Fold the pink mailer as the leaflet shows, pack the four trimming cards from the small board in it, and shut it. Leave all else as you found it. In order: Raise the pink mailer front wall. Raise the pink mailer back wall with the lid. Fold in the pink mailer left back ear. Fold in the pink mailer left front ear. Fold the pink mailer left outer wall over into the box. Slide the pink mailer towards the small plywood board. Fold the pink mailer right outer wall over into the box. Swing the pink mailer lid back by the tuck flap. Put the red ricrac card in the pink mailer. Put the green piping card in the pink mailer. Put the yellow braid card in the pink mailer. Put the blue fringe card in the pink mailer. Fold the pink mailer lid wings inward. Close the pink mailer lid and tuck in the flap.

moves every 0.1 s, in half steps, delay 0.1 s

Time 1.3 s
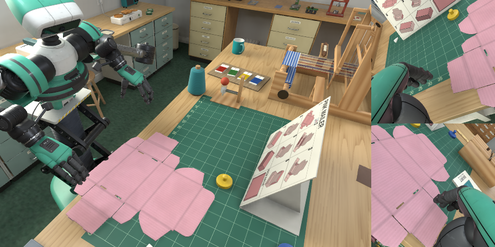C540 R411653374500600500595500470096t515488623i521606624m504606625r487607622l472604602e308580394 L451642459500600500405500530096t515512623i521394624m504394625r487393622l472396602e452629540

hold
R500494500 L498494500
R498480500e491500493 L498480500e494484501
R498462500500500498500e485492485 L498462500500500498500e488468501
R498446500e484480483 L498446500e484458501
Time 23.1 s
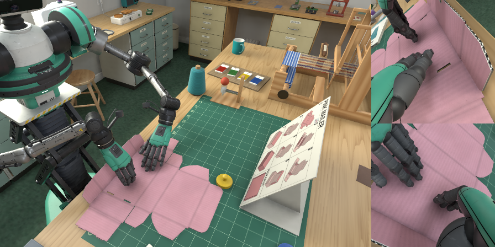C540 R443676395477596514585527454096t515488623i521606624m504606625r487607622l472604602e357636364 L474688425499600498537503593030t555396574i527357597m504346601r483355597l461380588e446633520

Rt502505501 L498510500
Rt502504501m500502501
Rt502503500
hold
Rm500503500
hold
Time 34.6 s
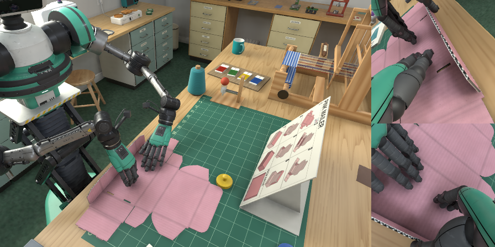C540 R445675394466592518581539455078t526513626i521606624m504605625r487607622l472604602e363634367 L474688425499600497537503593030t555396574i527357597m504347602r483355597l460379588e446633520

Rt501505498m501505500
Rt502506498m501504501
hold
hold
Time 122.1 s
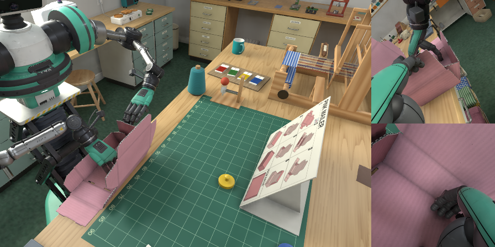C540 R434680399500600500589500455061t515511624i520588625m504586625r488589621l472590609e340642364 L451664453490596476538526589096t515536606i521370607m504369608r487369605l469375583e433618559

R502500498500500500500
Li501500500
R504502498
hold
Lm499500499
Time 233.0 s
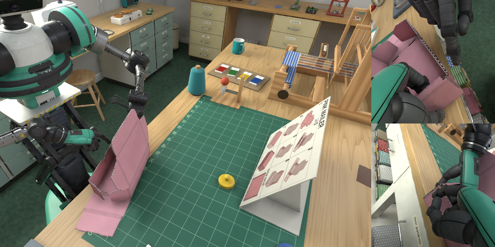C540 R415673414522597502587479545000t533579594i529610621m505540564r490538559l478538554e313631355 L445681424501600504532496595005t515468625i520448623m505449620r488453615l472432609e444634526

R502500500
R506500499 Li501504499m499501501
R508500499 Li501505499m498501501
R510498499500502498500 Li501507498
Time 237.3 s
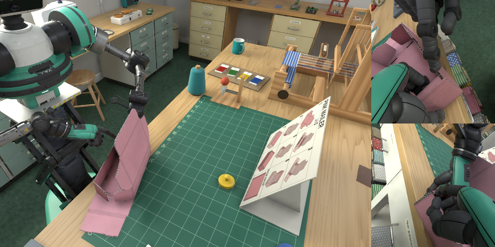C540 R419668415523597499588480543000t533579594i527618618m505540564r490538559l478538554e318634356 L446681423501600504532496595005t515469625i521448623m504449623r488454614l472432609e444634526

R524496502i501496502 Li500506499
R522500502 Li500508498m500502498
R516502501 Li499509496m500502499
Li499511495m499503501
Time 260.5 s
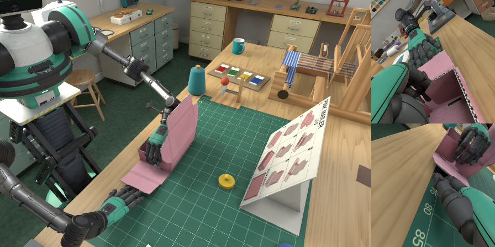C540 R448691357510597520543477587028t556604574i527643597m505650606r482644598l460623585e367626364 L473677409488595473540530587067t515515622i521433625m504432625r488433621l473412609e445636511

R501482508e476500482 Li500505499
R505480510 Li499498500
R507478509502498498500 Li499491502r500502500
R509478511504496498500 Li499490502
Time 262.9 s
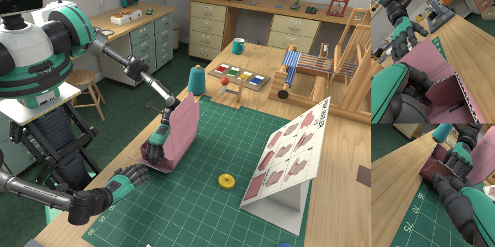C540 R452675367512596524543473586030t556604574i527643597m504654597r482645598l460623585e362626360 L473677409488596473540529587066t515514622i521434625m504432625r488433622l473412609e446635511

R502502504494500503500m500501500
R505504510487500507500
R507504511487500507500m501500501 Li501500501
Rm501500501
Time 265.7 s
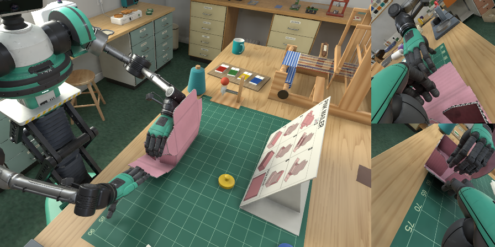C540 R453677369508598516544482588096t515464606i521629607m504630607r487630605l469625583e363625360 L473665410488596473540529587051t515499624i521433625m504433625r488433622l472427609e448632513

R500502502498500500500 L527482554506500497500t500487500
L532498559506500499500t500485500
R500500500 L532504559506500497500t500485500
L530514560506500497500t500493499i500503500m500502500
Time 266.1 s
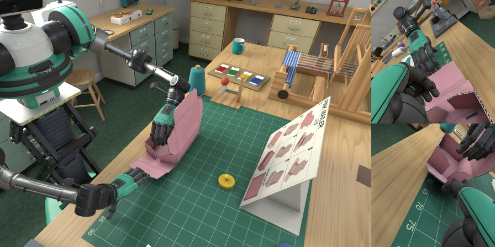C540 R453678369508599515544483588096t515464606i521629607m504631608r487630605l469625583e363626360 L479660420489597477541525588035t515483624i521433625m504433625r488433622l472431609e449629518

L529522558506500497500t502482495i500511497m500506498e499490530
L527530556506500499500t500499500i500499500m500499500
L527534550506500497500t501487497i500503499m500502499
L522542544t499505503i500494502m500497502
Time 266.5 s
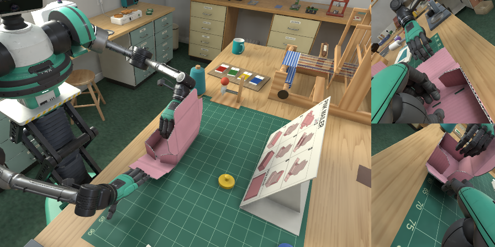C540 R453678368508599515544483588096t515464606i521629607m504631608r487630605l469625583e363625360 L485664432491598481541521589014t516467622i521440624m504437624r488433622l472431609e449627524

L519548536504500498500t500496499i500502500m500501500
L515544529t499507502i500496501m500498501
L510532519
L503518510
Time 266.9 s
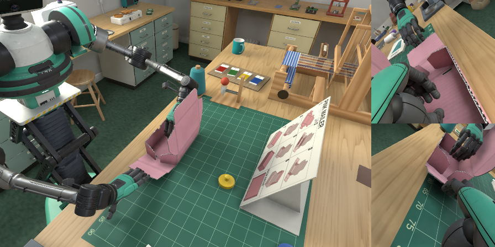C540 R453678368508599515544483588096t515464606i521629607m504631608r487630605l469625583e363626360 L489673440492598483541519589016t516467623i521437625m504435625r488433622l472431609e447629527

L500506502
hold
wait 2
L500500504
L503500508
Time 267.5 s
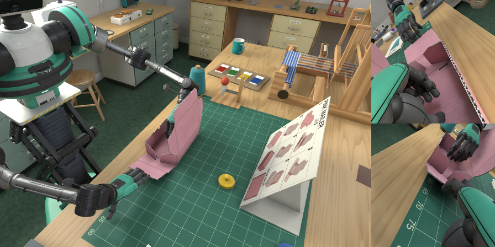C540 R453678368508599515544483588096t515464606i521629607m504631608r487630605l469625583e363625360 L489675441492598483541519589023t515472624i521434625m504434625r488433622l472431609e447629527

L505502512502500500500
L507504513
L507508515504500498500
L507512515504500498500
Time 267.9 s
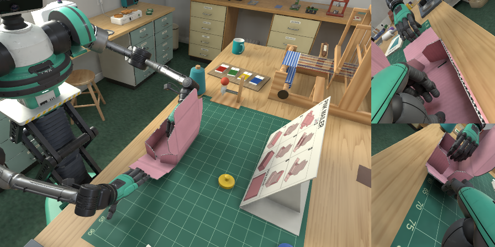C540 R453678368508599515544483588096t515464606i521629607m504631608r487630605l469625583e363625360 L490676443492598484541518589023t515472624i521434625m504434625r488433622l472431609e447629527

L505514514506500497500
L503514510508500497500
L503516506
L500518504504500498500
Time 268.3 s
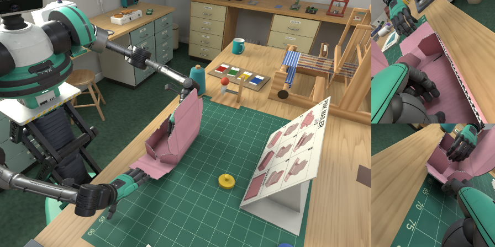C540 R453678368508599515544483588096t515464606i521629607m504631608r487630605l469625583e363626360 L492679445494599487542514590023t515472624i521434625m504434625r488433622l472431609e447629528

L500516502
L498518502
L498518500t500502501
Lt500503501
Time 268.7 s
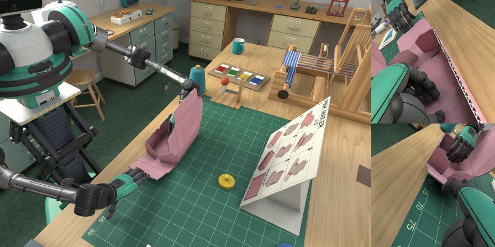C540 R453678369508599515544483588096t515464606i521629607m504631608r487630605l469625583e363625360 L492680446496599489542512590022t515471624i521434625m504434625r488433622l472431609e447629527

hold
L498518500500500502500t500504501
hold
R502500498500500502500 Lt500505501
R500504496496500502500
R500508498490500505500
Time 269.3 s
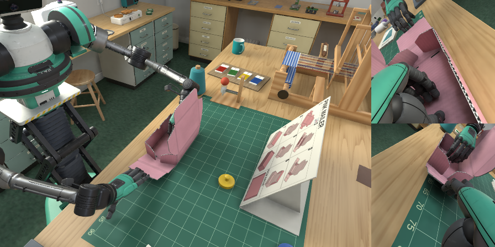C540 R453678368508599515544483588096t515464606i521629607m504631608r487630605l469625583e363625360 L492680446496599490541511590022t515471624i521434625m504434625r488433622l472431609e447629527

R502512504485500507500 Lt500506501
R507508511487500507500 Lt500506502
R512504517494498503500
R514498523502498500500r500502499
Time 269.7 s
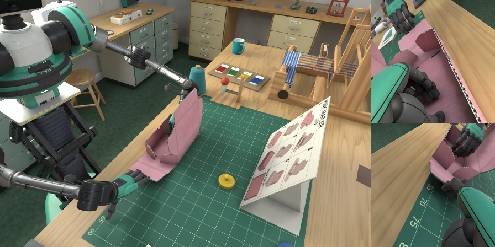C540 R452680368504600507545492589096t515464606i521629607m504628609r488629605l469625583e363625360 L492680446496599490542511590023t515472624i521434625m504434625r488433622l472431609e447629527

R514492525506498499500m500504498
R514490525506498499500i501502500m500505498
R512488523506498497500m500506497r500504498 Lt501500500
R512490521506498497500r500504498 Lt501498500
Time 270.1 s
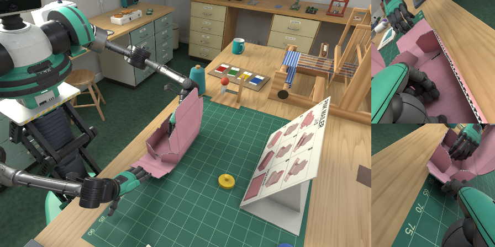C540 R454678371506599511545487589096t515464606i521629607m504627610r487629606l469625583e364625361 L492679446496599490541511590029t515477625i521434625m504434625r488433622l472431609e447629527

R512490521506498497500m501506497r500503498 Lt501498500
R512488521506500497500r500500499 Lt501497500
R512488519506500497500r500498500
R510488517506500497500i499499500r500498501 Lt500496499
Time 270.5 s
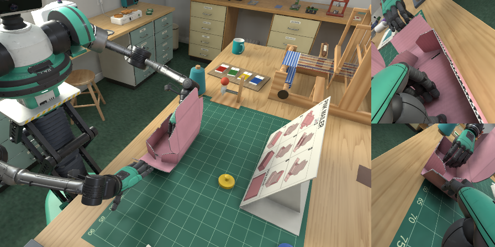C540 R456675375509598517544481588096t515464606i522630607m504632608r487632603l469625583e364626362 L492679446496599490541511590027t515476625i521434625m504434625r488433622l472431609e447629527

R510486517508498497500
R510488517508498497500m500502499 L496520498t500496499
R512490517508500497500 Lt500496500
R512490517506500497500m500501499 Lt500495500
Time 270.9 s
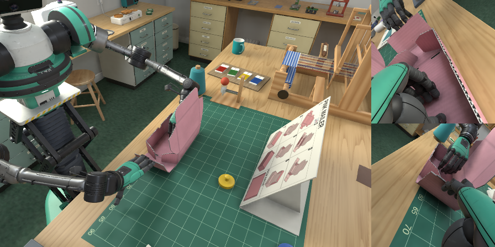C540 R458673379510597521543477587096t515464606i521629607m504632608r487631604l469625583e365626362 L492680446496599490541510590026t515475624i521434625m504434625r488433622l472431609e447629528

R511492515506500497500
R512494517506500497500 Lt500494500
R512496517506500497500
R510494517506500497500 Lt501493499
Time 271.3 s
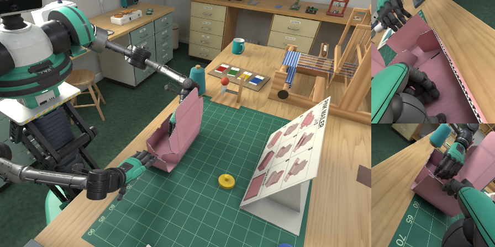C540 R460671382512596525543472586096t515464606i521629607m504631608r487631604l469625583e366627363 L492680446496599490541510590026t515475625i521434625m504434625r488433622l472431609e447629527

R509496513
R507498507m500501500
Rm500499501 Lt500493499
R502502498m500498501
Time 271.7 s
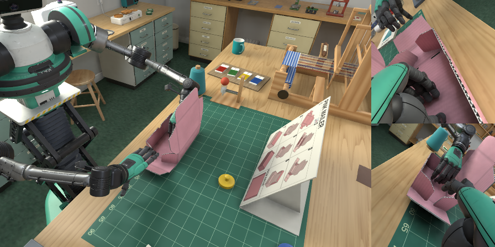C540 R461670385514595527542469585096t515464606i521629607m504632607r487631604l469625583e367628364 L493680447496599490541510590025t515474625i521434625m504434625r488433622l472431609e447629528

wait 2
Lt501492498
hold
R504504496
hold
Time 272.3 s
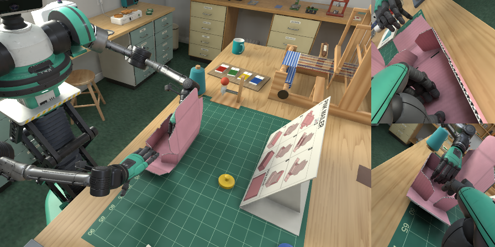C540 R461670385513595527543470585096t515464606i521629607m504631608r487631604l469625583e367628364 L492680447496599490541511590021t515470623i521434625m504434625r488433622l472431609e447629527

Lt500498500
Lt500501501
Lt500503502
Lt500505502
Rt504503502i501501499 Lt499507502
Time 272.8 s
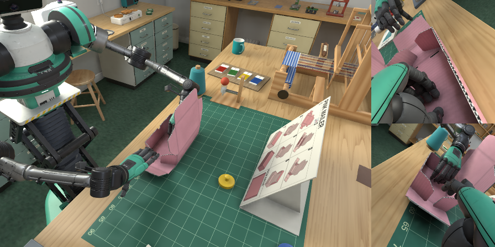C540 R461670385513595527543470585096t515464606i521629607m504631608r487631604l469625583e367628364 L492680446496599489542511590016t516465623i521434625m504434625r488433622l472431609e447629527

Rt533524511i502505497m500504501r500501500 Lt499508502
Rt559556505i504507495m500511500r499505499l499500501 Lt499509503
Rt561587486i504509494m500516498r497510496l496499501 Lt499510503
Rt528601464i504509493m500517493r496509496l493498501 Lt499511503
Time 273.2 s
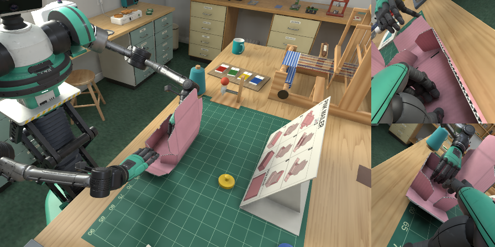C540 R461670385514595527543469585096t562500616i524635603m504639608r487634604l468625584e367628364 L492680446496599489542512590018t515466623i521434625m504434625r488433622l472431609e447629527

Rt488587460m500510495r496508495l493498501 Lt499512502
Rt473552476i501503497 Lt499513502
Rt475523491m500501500 Lt499514502
Rl499500500 Lt499515502
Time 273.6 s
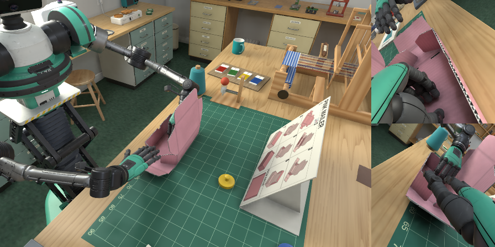C540 R461670385513595527543469585033t565599574i527643597m504653602r482645598l461623585e367628364 L492680445496599489542512590019t515468624i521434625m504434625r488433622l472431609e447629527

R502500498t493503500 L500512504t499521502i500495500m500495500r500495500l500495500
R497500490 L500504504t500529501i500489500m500489500r500489500l500490500
R494500478e495492488 L500490504498500502500t500537499i500485500m500485500r500488500l501488500
R489500469498498500500 L498476502496498502500t501540496i500483500m500483500r500486500l500483500
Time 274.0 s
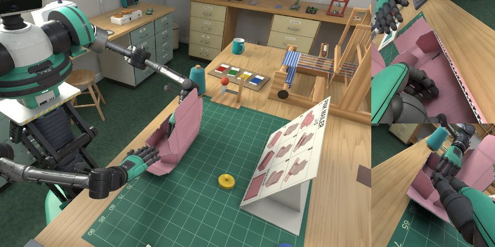C540 R461670383513595527543469585029t556604574i527643597m504653602r482645598l460623585e367627364 L492679445495599489542512590041t515482625i521426625m504426625r488426622l472424609e447629527

R487500463 L495462494494498503500t501528495i500483500m500482500r500483500l500484498
R482498461498500502500 L493454489494500503500t500507499i500483500m500482500r500481499l500485496e505486510
R480500460496500502500 L488456483492500503500t500500501i500483499m500482500r500481499l501490496
R482502459496500502500 L486464479490500505500t499501500i500484497m500484498r500485498l499485492
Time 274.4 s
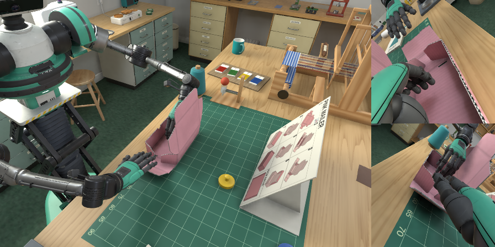C540 R458670376513596526542471586029t555604574i527643597m504653602r482645598l460623585e365626362 L491672444494599486541515590095t516514622i521404626m504404626r488404622l473405607e448628529

R482504461496500502500 L483472473490500505500t500502499r500489498l499491495
R483508463496500502500 L481478468490500505500r500494499l499494496
R483510465496500502500 L479484464490500505500i500499499
R483516465496500502500 L479490464490500505500
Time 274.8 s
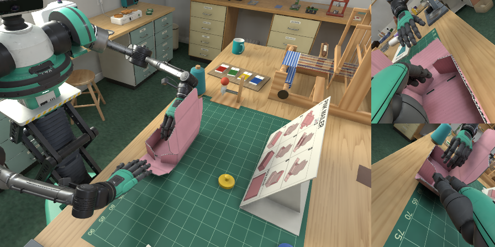C540 R454671368511597524543474587029t555604574i527643597m504653602r482645598l460623585e364625360 L487666438491597479540523589096t516515621i521391623m503391624r487390620l472394601e448627529

R485522469494500503500 L480496462490500505500
R490530477492500503500 L480498460488500505500
R495536486492500503500 L480500460490500503500
R497540494494500503500 L480500460492500503500
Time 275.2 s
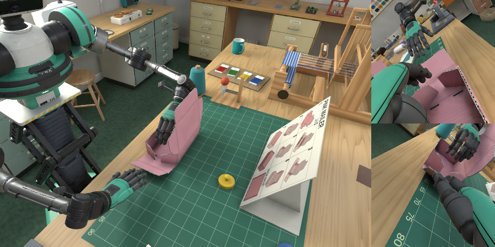C540 R451676362510598520543478588029t555604574i527643597m504653602r482645598l460623585e363625360 L483665430487595473539530587096t516515621i521391622m504390624r487390620l471393600e447630526

R500540504496500502500 L480502460494500503500
R503538510 L482508461
R508534519 L485518467
R513528529 L488530475
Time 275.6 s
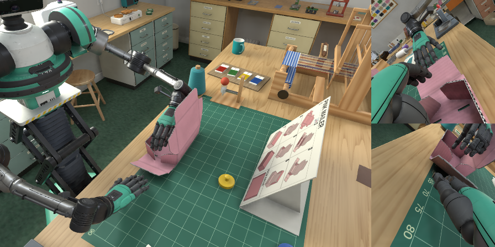C540 R452684363508598518543480588029t555604574i527643597m504653602r482645598l460623585e365626362 L479667422486594470539533586096t516515621i521391622m504390624r487390620l471393600e447632521

R515522533e511502513 L493538487
R517516535 L498544496
R515510529500500498500 L500538502
R508506523502500498500 L498528502
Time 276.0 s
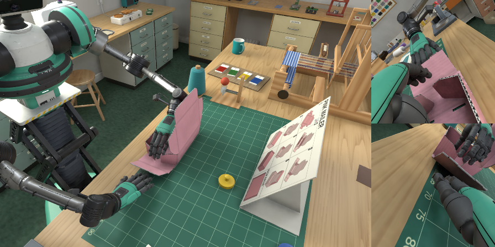C540 R455688370508598518543480588029t555604574i527643597m504653602r482645598l460623585e368627365 L478674420486594470539533586096t516515621i521391622m504390624r487390620l471393600e445635518

R505502512 L500514500
R505500508 L500512500t499500500
R505502506 L500514500
hold
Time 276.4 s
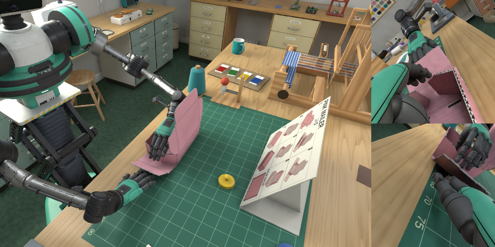C540 R456689372509598518543479588029t555604574i527643597m504653602r482645598l460623585e368628366 L478676420487594470539533586096t516515621i521391622m504390624r487390620l471393600e445636518

hold
hold
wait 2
R500500502
R500498502
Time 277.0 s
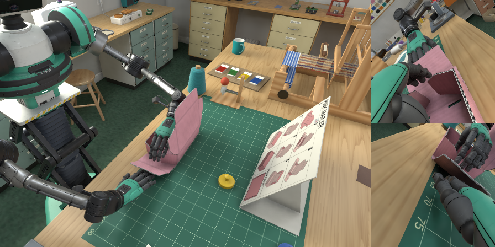C540 R456689373509598518543479588029t555604574i527643597m504653602r482645598l460623585e369628366 L478676419487595471539532586096t516515621i521391622m504390624r487390620l471393600e445635518

Lt498500500
hold
hold
Li500513503m500516501r500512502l500506504
Li501519505m500519502r499519504l499516507
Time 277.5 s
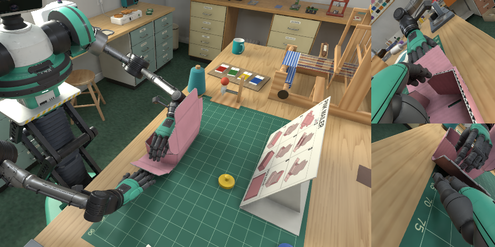C540 R456689373509598518543479588029t555604574i527643597m504653602r482645598l460623585e368628366 L478676419487595471539532586096t516515621i521392622m504391624r487390620l471393600e445635518

Li502519503m499516502r498519503l495517508
Li502519501m499513502r497520501l496517506
Li502520500m499513501r499519499l498518504
Li500517500m500513501r500518498l500517503
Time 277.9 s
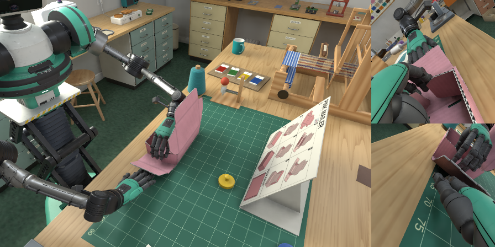C540 R456689373509598518543479588029t555604574i527643597m504653602r482645598l460623585e368628366 L478676419487595471539532586085t516515621i523417626m503413626r485416624l467413609e445635518

Li499515499m501513500r501516498l500518501
Li498516497m501513499r502514498l502517499
Li498516496m501514498r502513498l503517498
Li498515496m501514498r502513498l506515497
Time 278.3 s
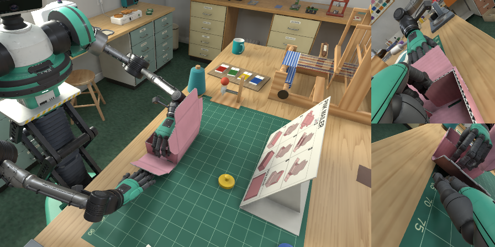C540 R456689373509598518543479588029t555604574i527643597m504653602r482645598l460623585e368628366 L478676419487595471539532586067t516516621i522438625m503430626r486437621l468436611e445635518

Li499513496m501513497r501511497l508513495
Lt498499501i499511498m501513497r501507498l508509496
hold
hold
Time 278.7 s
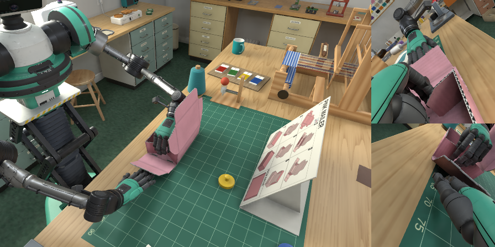C540 R456689373509598518543479588029t555604574i527643597m504653602r482645598l460623585e368628366 L478676419487595471539532586051t516515622i520453622m505447623r488449618l477450606e445635517

hold
hold
R505500506
R507500509
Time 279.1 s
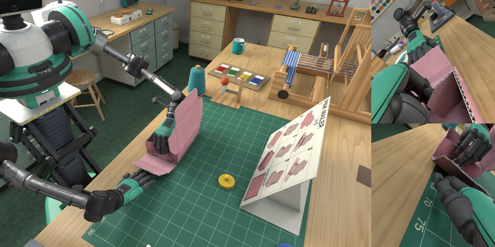C540 R456689373509598518543479588029t555604574i527643597m504653602r482645598l460623585e368628366 L478676419487595471539532586048t516515622i520455621m505450622r488450618l478451606e445635518

R510500517
R512498521
R512496523502500500500
R512494521504500500500
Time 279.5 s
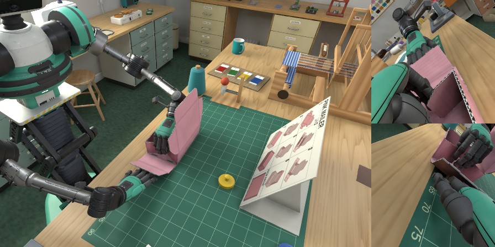C540 R458689376509598518543479588029t555604574i527643597m504653602r482645598l460623585e369629367 L478676419487595471539532586048t516515622i520455621m505450622r488450618l478451606e445635518

R512490519504500498500 L502512504494500503500
R512486519504500498500m500501499 L502510504490500505500
R512486519 L503508506486500505500
R512486519504500500500 L503508508485500507500
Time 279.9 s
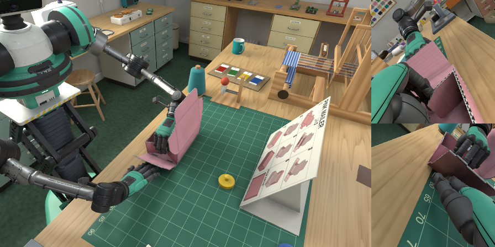C540 R459686380510597521543477587029t555604574i527643597m504652603r482645598l460623585e369629367 L478676419486594468538534586048t516516622i520455621m505450622r488450618l478451606e445636518

R512486519 L505506510483500508500
R512486521504500498500m500502498 L505506508483500508500
R512488523m500502497 L503508506483502508500
R512490523 L503510506487502507500
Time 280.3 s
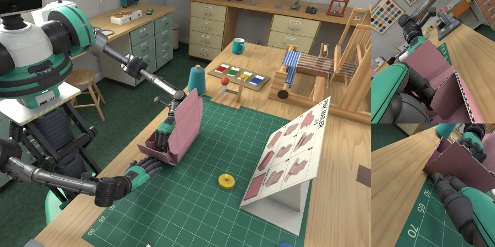C540 R462684384512597523543474587029t555604574i527643597m504652604r482645598l460623585e370629368 L478675420483590460537543582048t516515622i520455621m505450622r488450618l478451606e443637519

R512490521
R512490521m500503496
R512492519m500502497
R509496515m500502498
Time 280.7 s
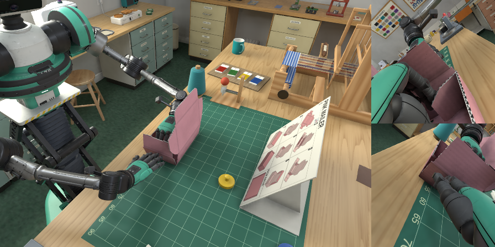C540 R463681388512597523543474587029t555604574i527643597m504652603r482645598l460623585e370629369 L478674420481589458536546581048t516515622i520455621m505450622r488450618l478451606e443638519

hold
R504500502
Rm501503497
hold
Rm500504495
R500502498m500505495 Lt499500500i500499500l498496502
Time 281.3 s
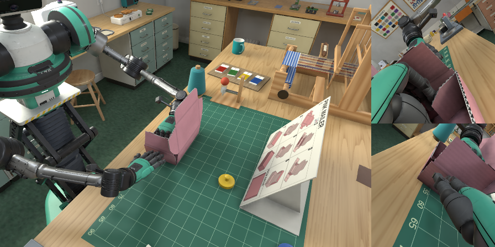C540 R464681389512597523543474587029t555604574i527643597m505652604r482645598l460623585e371629369 L478674421481589458536546581047t516515622i520455621m505450622r488450618l478451606e443638519

R497502492 Lt500501500i500501500l500501500
R495502484498498502500m500505495 Li500499500m500499500r500499500l500500499
R492502477494498503500 L498516500498500500500t500502499i500499500m500498500r500498500l500500499
R489502471492500505500 L498518498502500500500t500503498i500497500m500497500r500497500l500498500
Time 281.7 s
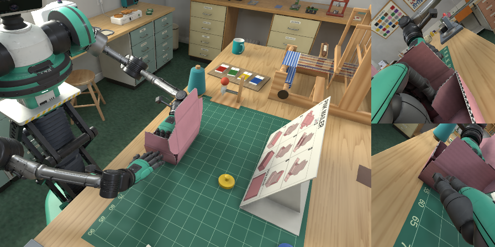C540 R463681388511597523543474587030t555604574i527643597m504655600r482645598l460623585e371629369 L478674421481589458536546581048t516515622i520454622m505450622r488450618l478451606e443638519

R487502471492500505500m500499501 L498518498506500497500t499504497i500497500m500496500r500496500l500497501e504496500
R487502471490500505500m500499501 L498518496508500497500t499511494i500482502m500485502r500489502l498487502
R489502471490500505500m500499501 L498518498510500497500t499516490i500468502m500478502r499476503l495468503
R491502473492500505500m500503495 L498516498510500497500t497524482i500457501m500467503r500469504l494454497
